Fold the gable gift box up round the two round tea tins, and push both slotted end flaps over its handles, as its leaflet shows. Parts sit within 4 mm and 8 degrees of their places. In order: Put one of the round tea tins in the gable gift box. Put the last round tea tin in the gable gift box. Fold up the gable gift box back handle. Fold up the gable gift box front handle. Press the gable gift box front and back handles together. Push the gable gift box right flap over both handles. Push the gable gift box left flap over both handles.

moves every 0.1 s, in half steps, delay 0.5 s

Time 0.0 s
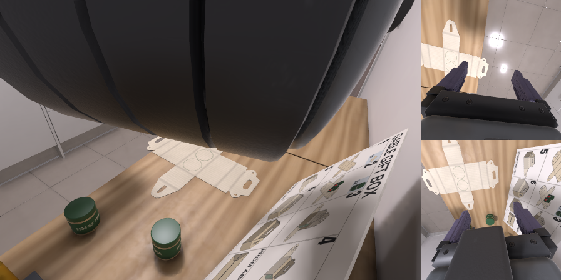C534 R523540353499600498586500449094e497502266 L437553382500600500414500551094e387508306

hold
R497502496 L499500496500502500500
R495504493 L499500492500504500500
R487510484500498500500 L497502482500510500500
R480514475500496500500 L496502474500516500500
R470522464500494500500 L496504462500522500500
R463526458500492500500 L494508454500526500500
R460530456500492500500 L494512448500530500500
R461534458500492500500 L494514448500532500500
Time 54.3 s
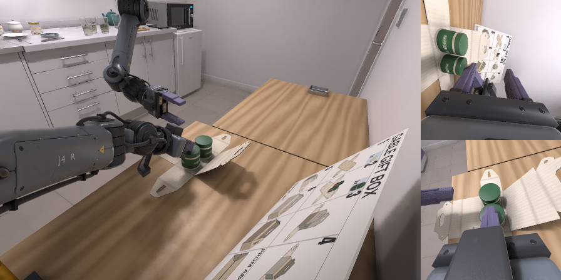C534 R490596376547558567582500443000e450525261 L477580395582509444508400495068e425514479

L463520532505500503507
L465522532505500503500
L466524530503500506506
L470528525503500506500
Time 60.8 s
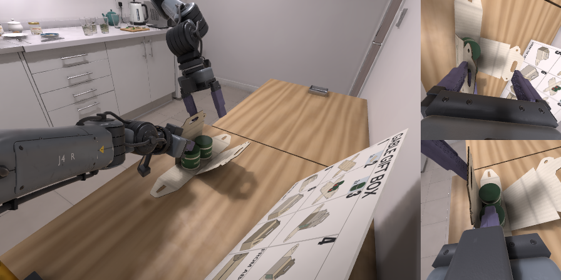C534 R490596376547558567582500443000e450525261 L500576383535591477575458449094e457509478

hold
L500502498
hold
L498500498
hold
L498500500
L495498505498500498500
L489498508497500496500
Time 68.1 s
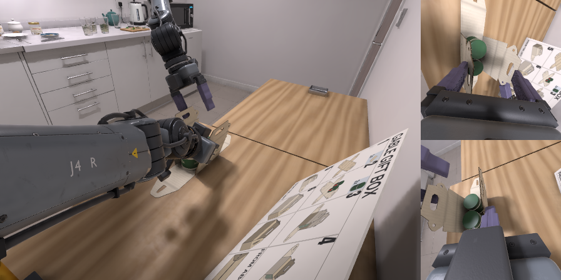C534 R503585363540559570582512444000e462513245 L494575387542586472571449452094e450502487

R496500503500500498500 L508502497
hold
hold
hold
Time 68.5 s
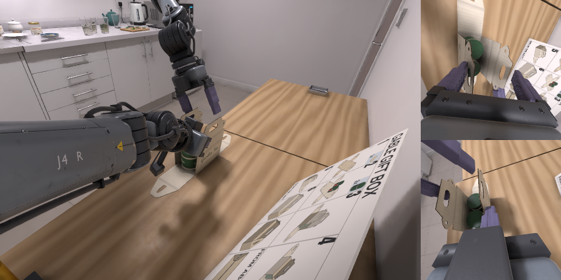C534 R500584365543559569582506443000e459515247 L497575385539588474573453451094e455505483

hold
L500500498500502502500
L502502498501504506500
L502504498502504510500
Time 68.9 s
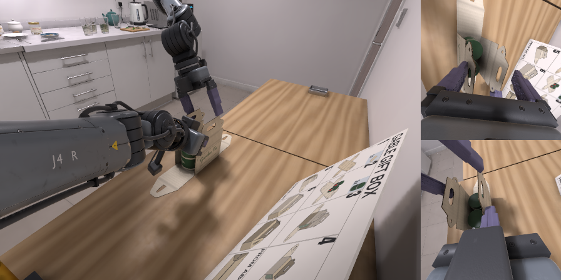C534 R500584365543559568582506443000e458515247 L498575384538589475574454450094e457505482

L502504500502504514500
L502506498503504518500
L504508499504504522500
L502510500504504526500
L502510500504504526500
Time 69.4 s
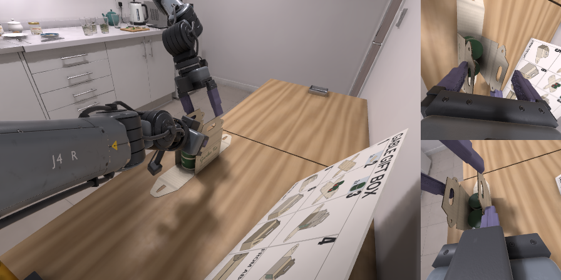C534 R500584365543559568582506443000e458515247 L498576384535590474574457448094e458506480

L502510498502502526500
L502510498502502526500e546492470
L502510500504502526500e553482475
L502510500504502524500e551476477
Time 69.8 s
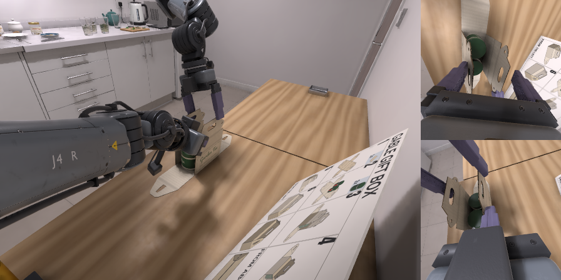C534 R500584365543559568582506443000e458515247 L498577384521595475578468445094e466508474

L500508500504502522500
L500506500503502518500e530486485
L500504500500500512500e523484492
hold
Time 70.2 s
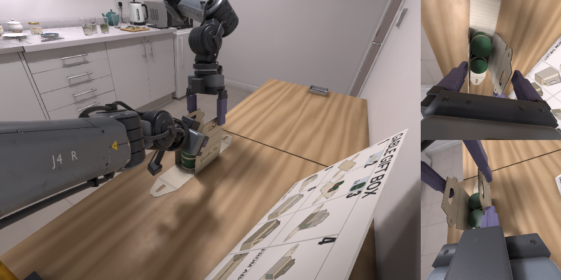C534 R500584365543559568582506443000e458515247 L499579383502597477581485444094e475507468

L500500500500500502500
hold
Le508492501
L500502502
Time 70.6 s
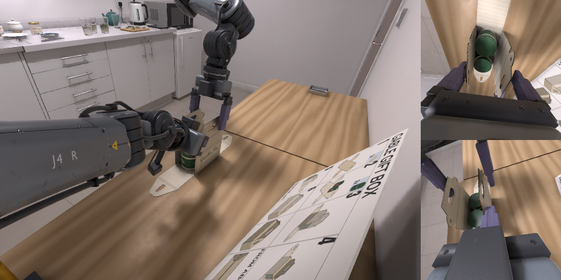C534 R500584365543559568582506443000e458515247 L499581383487597479582498442094e482503465

L500502502500500500494e509488505
L496502503
L496500503500500500486e505490505
L494502503
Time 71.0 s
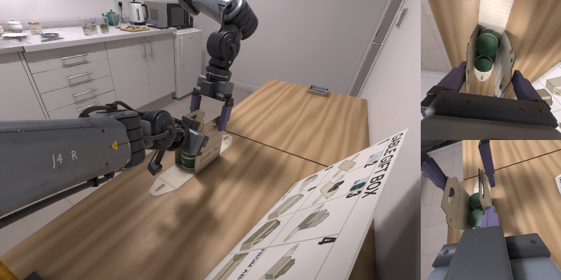C534 R500584365543559568582506443000e458515247 L499581383485597479582500443094e483502465

L494502503500500500478
L492504503
L494504503500500500490
L494502503500500500490
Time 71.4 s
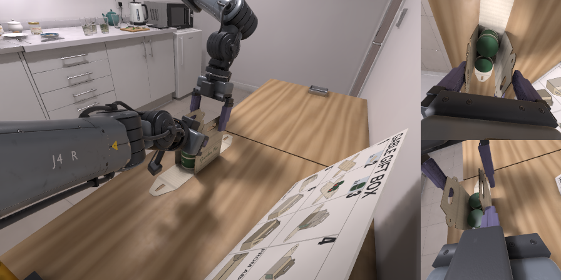C534 R500584365543559568582506443000e458515247 L499581384485597479582500442094e485500466

L494502503500500500497
L494502503
L496502503
hold
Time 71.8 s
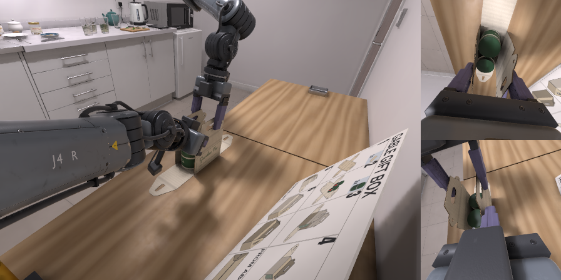C534 R500584365543559568582506443000e458515247 L497582385485597479582500443065e484500466

hold
L500500500500500500497
L500500502500500500496
hold
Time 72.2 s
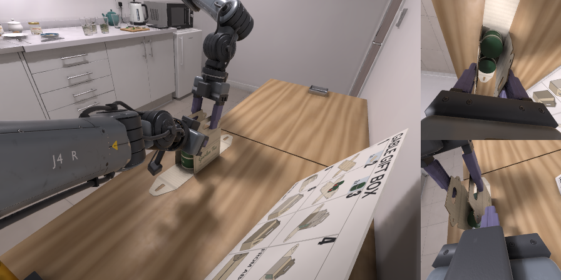C534 R500584365543559568582506443000e458515247 L496582385485597479582500443059e483500467

hold
L500500500
hold
L500500500500500500506
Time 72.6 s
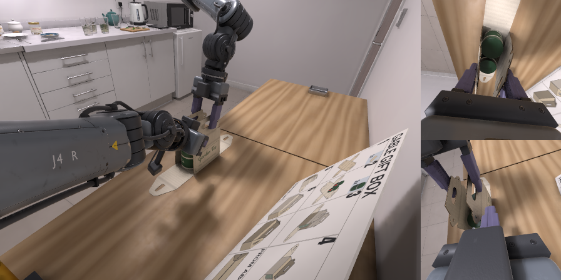C534 R500584365543559568582506443000e458515247 L496582385485597479582500442055e483500467

hold
R500500498
R499498496 L500500500500500500494
R497496492e505492493 L500502500
R494494487 L500502500500500500490
R493490483 L500502500500500500484
R491488479 L500502498500500500490
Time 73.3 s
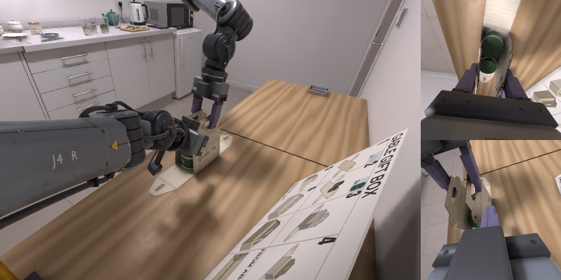C534 R500584365543559568582506443000e458515247 L496582385485597479582500442061e483500467

R490490477 L500502498500500500490
R490490477498500500514 L500502498500500500490
R492492477498500500506 L500502500500500500494
R492492475496500501507 L500502500500500500490
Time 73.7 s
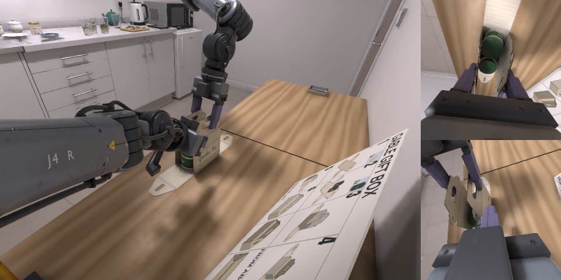C534 R499583363543559568582506443000e459513245 L496582386485597479582500443046e483500467

R494494475494502501500
R494496475494502499509 L500502500500500500490
R492496473494500499500 L500504500
R492496473494500501500 L500506500500500500491
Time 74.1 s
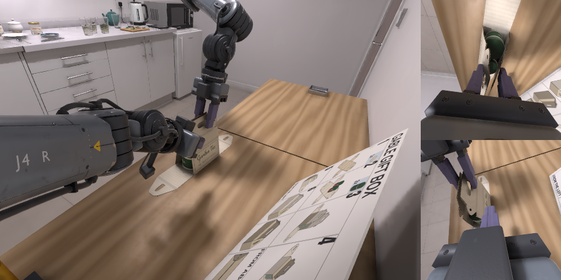C534 R497580358543559568582505443000e458509241 L496583385485597479582500443030e483500467

R493496473494500501500 L500506500500500500492
R494498475494500499503 L500506502500500500497
R494500477
R495500481498502500500 L500506500500500500497
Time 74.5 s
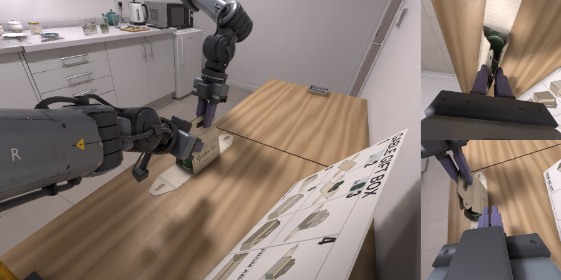C534 R495579352544562565582503442008e457505237 L496583385485597479582500443017e483500467

R496500488498502500500 L500508500500500500497
R499500494498500500500 L500508502500500500497
hold
R502500498500500500504 L500506502
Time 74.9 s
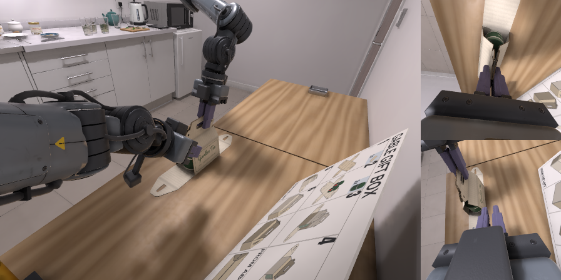C534 R494578347544565562582500442011e457501234 L496584385485597479582500442010e483500467

hold
hold
hold
R498498500500500500497
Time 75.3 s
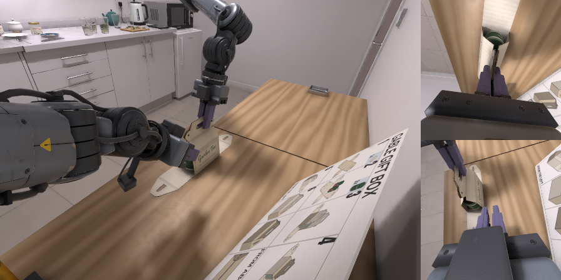C534 R493578344544566561581500442011e457500233 L497584385485597479582500442009e483501467

hold
R500500500
hold
hold
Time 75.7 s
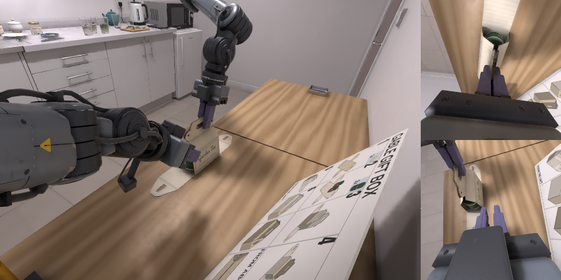C534 R493579344544566561581500442015e457500233 L497584385485597479582500442008e483501467

hold
hold
hold
hold
hold
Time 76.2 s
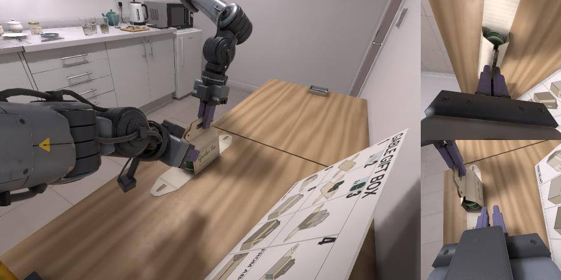C534 R493578344544566561581500442012e457500233 L497584385485597479582500442008e483501467

hold
hold
hold
L500506502500498500497
L500506502500498500497
hold
L500506502502500500497
L500506502502500500497
L500506502500500500497
L498504502500500500497
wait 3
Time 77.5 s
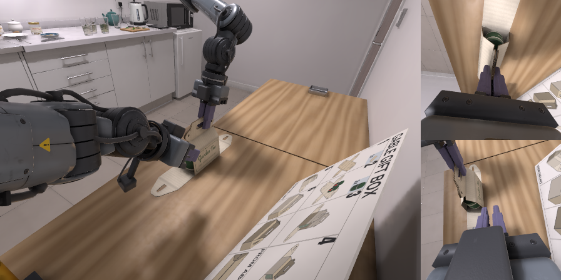C534 R493578344544566561581500442012e457500233 L497584385485597479582500442008e483501467

hold
L500504500500498500500 B500500499
B500501497
L500504500500498500500 B499502496
L500504500500496500500 B499503495
L498504498 B500504493
L498504498500496500500 B500505492
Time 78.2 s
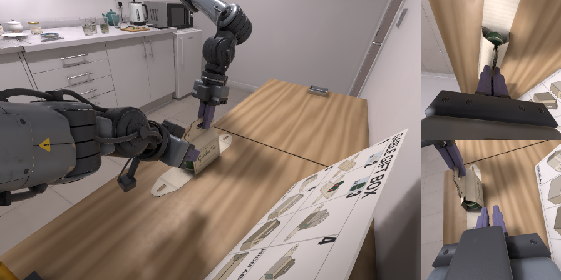C534 R493578344544566561581500442012e457500233 L497584385485597479582500442008e483501467

L498504498500496500500 B499505491
L500504498500496500500 B499506490
L498504498500494500497 B499507488
L498504498500494500500 B500507487
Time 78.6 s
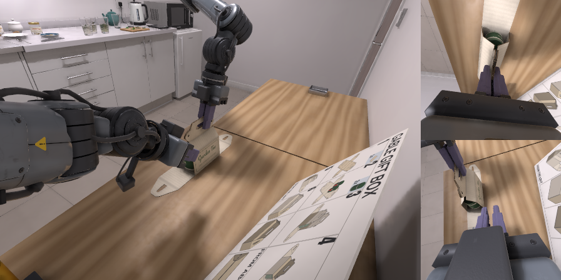C534 R493578344545566561581500441012e454500234 L497584385486597479582500443008e484501467

L498504498500494502500 B500507486
R500500500 L499504496500494502500 B499508485
L499504496500492500500 B499509483
L499504496500492500500 B499510482
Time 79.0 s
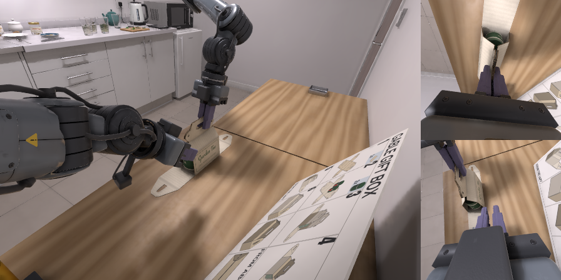C534 R491578345546566559579500438012e449500235 L497584385486597479582500442008e486501468

L499504496500492500500 B499511482
L499504494500492500500 B499511481
L497504496500492500500 B499511480
L499504496500492500500 B499511479
